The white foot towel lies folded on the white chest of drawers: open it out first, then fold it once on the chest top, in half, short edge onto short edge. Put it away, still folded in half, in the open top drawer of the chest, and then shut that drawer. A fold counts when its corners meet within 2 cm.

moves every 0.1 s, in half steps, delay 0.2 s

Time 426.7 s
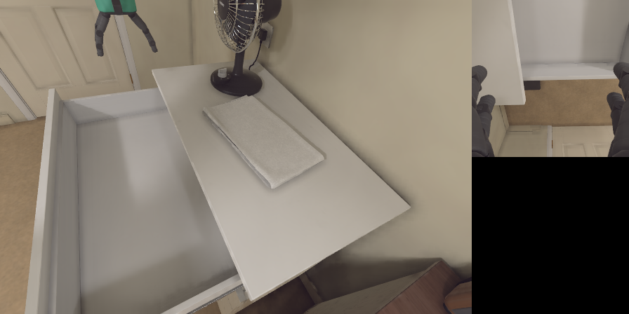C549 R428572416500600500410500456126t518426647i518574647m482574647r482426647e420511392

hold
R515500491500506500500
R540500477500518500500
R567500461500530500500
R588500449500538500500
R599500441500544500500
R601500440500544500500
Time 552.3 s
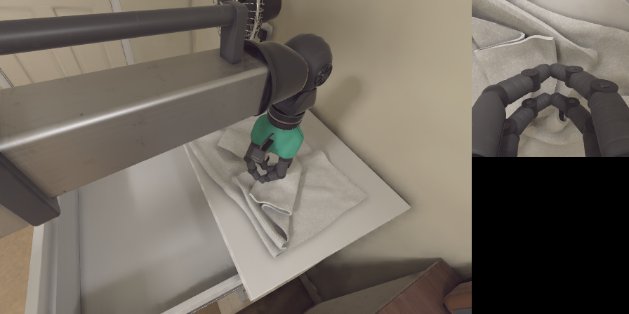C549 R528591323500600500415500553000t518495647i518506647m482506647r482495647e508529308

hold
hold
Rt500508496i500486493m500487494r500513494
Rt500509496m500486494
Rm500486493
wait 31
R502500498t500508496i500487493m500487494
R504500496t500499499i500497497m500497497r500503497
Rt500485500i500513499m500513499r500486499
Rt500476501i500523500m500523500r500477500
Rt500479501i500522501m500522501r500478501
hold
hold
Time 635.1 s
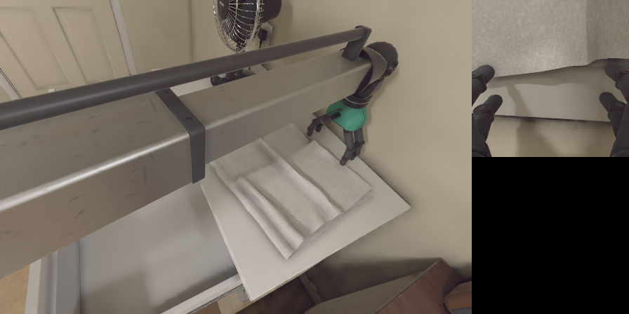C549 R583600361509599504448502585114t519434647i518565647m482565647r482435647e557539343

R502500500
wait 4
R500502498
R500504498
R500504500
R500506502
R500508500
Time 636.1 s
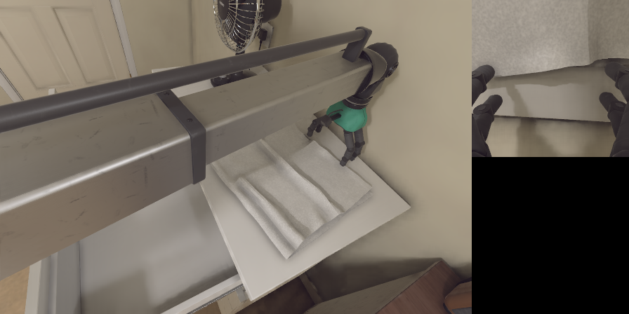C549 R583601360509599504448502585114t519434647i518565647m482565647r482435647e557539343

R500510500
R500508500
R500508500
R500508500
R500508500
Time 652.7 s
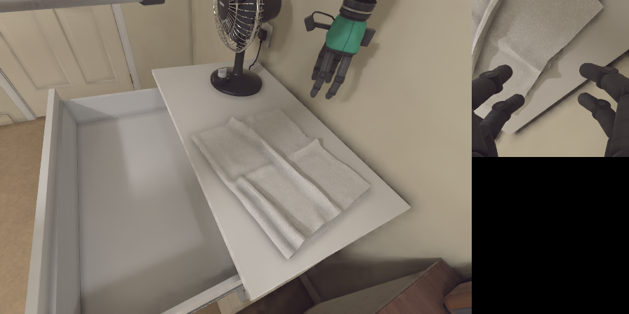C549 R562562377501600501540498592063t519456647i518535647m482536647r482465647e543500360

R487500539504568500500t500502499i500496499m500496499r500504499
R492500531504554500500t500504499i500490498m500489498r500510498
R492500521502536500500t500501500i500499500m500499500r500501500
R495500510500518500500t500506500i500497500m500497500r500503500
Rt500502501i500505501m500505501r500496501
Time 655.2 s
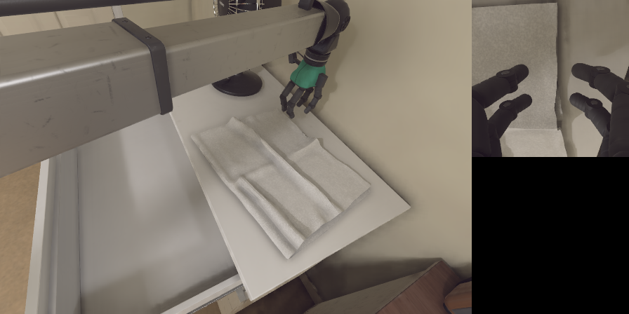C549 R559593387502600502587497550044t519470647i518530647m482530647r482470646e539532368

hold
hold
hold
R498500500498500502500
hold
R500500500498500502500
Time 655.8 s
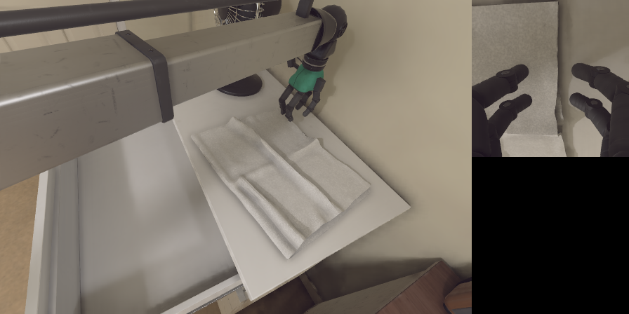C549 R559594387502600502587497550044t519470647i518530647m482530647r482470646e539533369

hold
hold
hold
R498504500
R500518500e498518498
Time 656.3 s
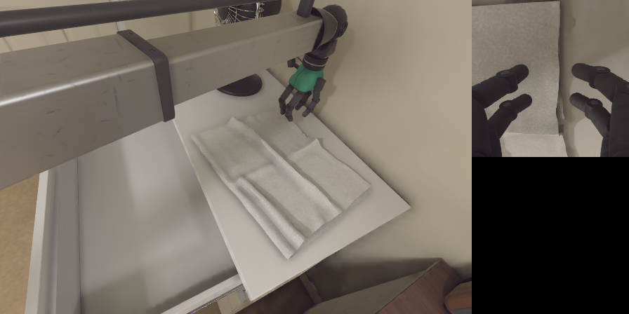C549 R558594387501600501587499550044t519470647i518530647m482530647r482470646e540533369

R500534500e500534498
R500542500e500542498
R500538500e500538498
R500524500e500524498
hold
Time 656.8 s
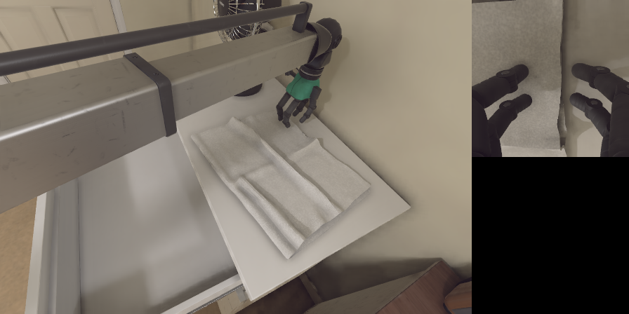C549 R558602387501600501587499550044t519470647i518530647m482530647r482470646e540541369

R500500500
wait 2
Rt500503500i500498500m500498500r500502500
Rt500506500i500495500m500495500r500505500
hold
Rt500506500i500495500m500495500r500505500
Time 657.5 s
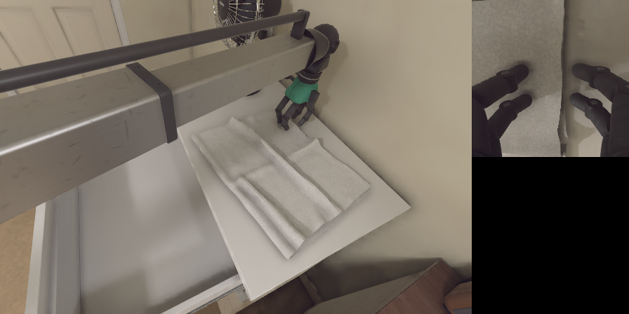C549 R558603387501600501587499550042t519472647i518529647m482529647r482471646e540542369

Rt500506500i500495500m500495500r500505500
Rt500506500i500495500m500495500r500505500
Rt500506500i500495500m500495500r500505500
Rt500506500i500495500m500495500r500505500
Rt500506500i500495500m500495500r500505500
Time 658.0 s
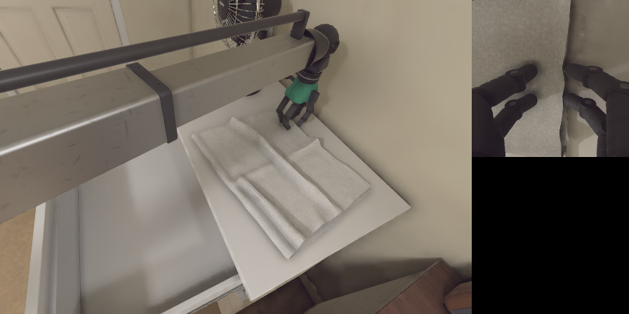C549 R558603387501600501587499550025t519481647i518522647m482521647r482478647e540542369

Rt500506500i500495500m500495500r500505500
Rt500506500i500495500m500495500r500505500
Rt500506500i500495500m500495500r500505500
Rt500506499i500495500m500495500r500505500
Rt500507499i500495500m500495500r500506500
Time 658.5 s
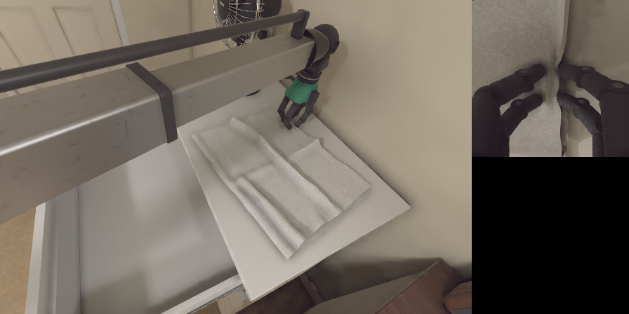C549 R558603387501600501587499550009t519490647i518515647m482514647r482484647e540542369

Rt500506500i500495500m500495500r500506500
Rt500506500i500494500m500495500r500506500
Ri500493499m500494500r500507499
Rt500503498i500491498m500494499r500508499
Ri500496498m500493499r500508499
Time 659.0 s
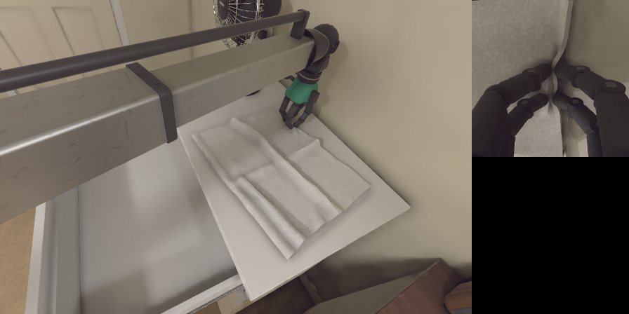C549 R558603387501600501587499550001t519495648i518512648m482509647r482490648e540542369

Rt500505498i500494498m500496498r500505498
R500496500t500509496i500489495m500490495r500509495
R500486500t500513495i500484493m500485493r500514493e500484498
R500480500t500514494i500481492m500483492r500517492e500478498
R500484500r500517492e500484498
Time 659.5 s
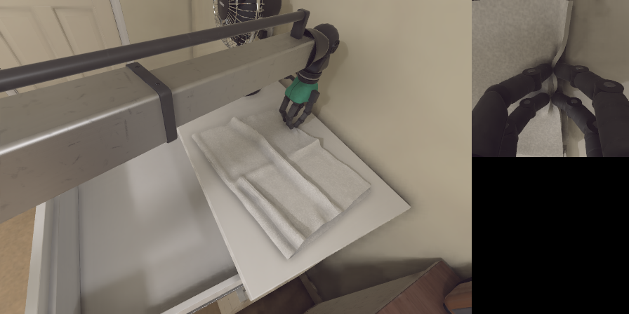C549 R558603387501600501587499550000t519495648i518511648m482508648r482491648e540540369

hold
hold
hold
hold
hold
R500504500
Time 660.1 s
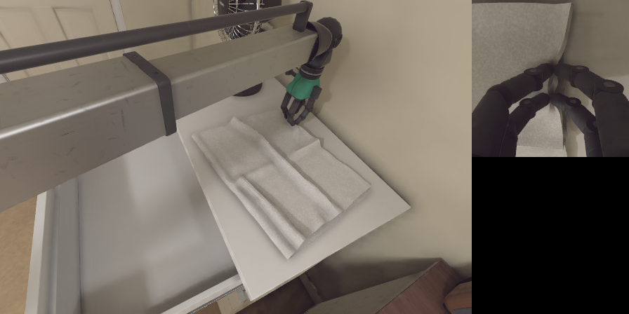C549 R558600387501600501587499550000t519496648i518511648m482507647r482491648e540538369

R500512500e500512498
R500514500e500514498
R500508500
hold
hold
hold
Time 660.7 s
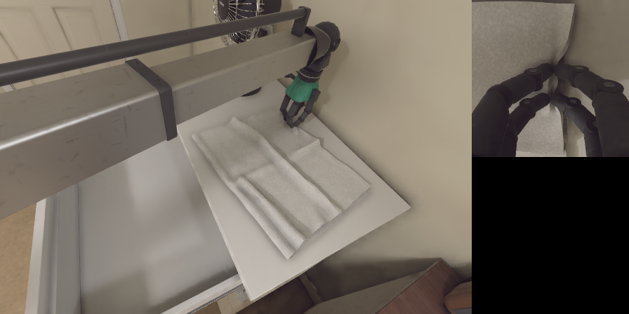C549 R558602387501600501587499550000t519496648i518511648m482507647r482491648e540541369

R496500494
R495500488
R493500483
R493502483500500502500
R493500485498500502500
R495500486
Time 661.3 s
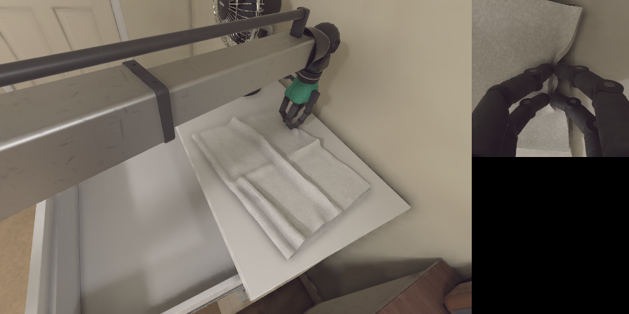C549 R557602384500600501587499550000t519496648i518511648m482507647r482491648e539541366

R497500492
hold
hold
hold
hold
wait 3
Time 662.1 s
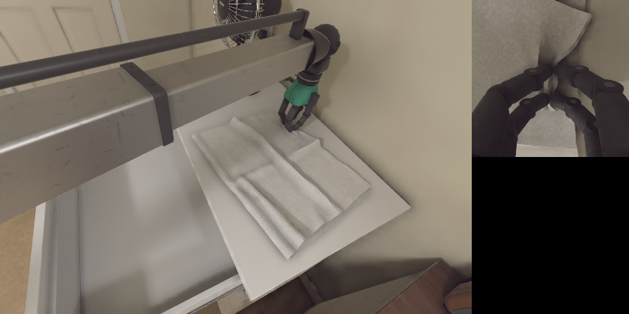C549 R556602382500600500587500550000t519496648i518511648m482507647r482491648e538541365

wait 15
R500498500
R500488500e502488500
R500472500e502472500
R500460500e502462500
R500456500e500458500
R500464500e500464500
R500482500e500482500
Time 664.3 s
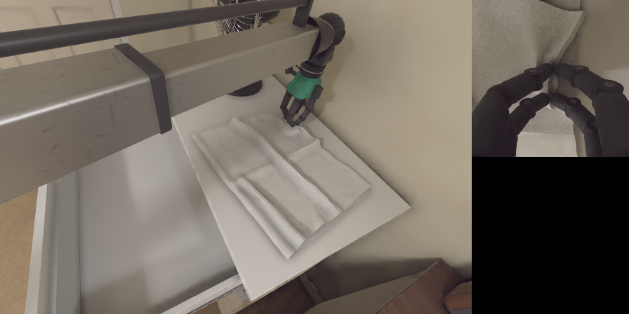C549 R556594382500600500587500550000t519496648i518511648m482507647r482491648e538533365

R500496500
hold
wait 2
R501500490
R504500480
R506500476
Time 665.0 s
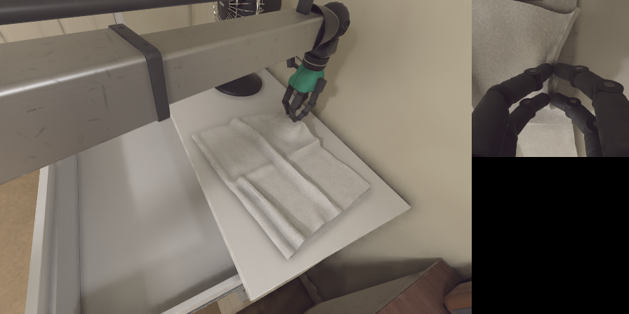C549 R556592381500600500587500550000t519496648i518511648m482507647r482491648e538530364

R506500480
R503500488
R500500494
hold
R500500500
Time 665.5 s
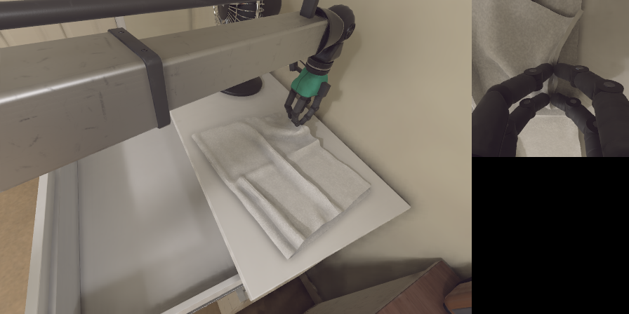C549 R557592377500600500587500550000t519496648i518511648m482507647r482491648e539530360

hold
R500500504
R497500512
R494500520
R492500521
R492500519
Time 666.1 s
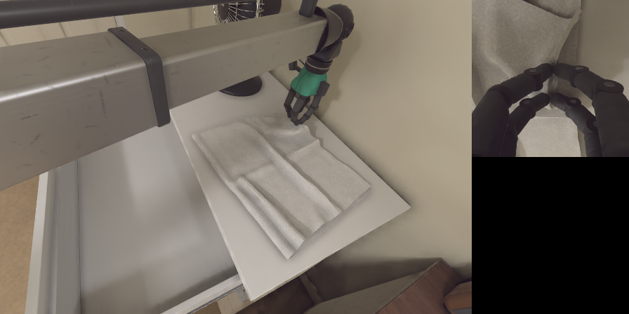C549 R557592379500600500587500550000t519496648i518511648m482507647r482491648e538530362

hold
hold
hold
R500504500
R500516500e502516500
R500530500e502530500
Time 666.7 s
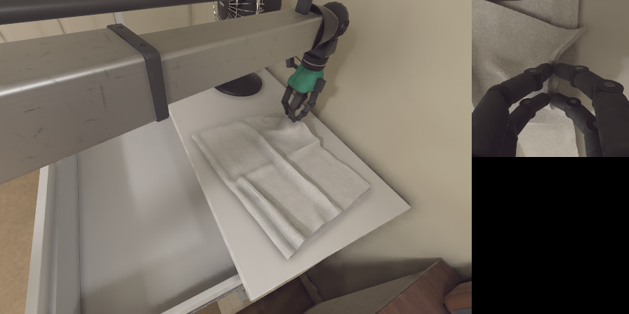C549 R556592382500600500587500550000t519496648i518511648m482507647r482491648e538531364

R500540500e502538500
R500542500e502542500
R500532500e502532500
R500516500e502516500
hold
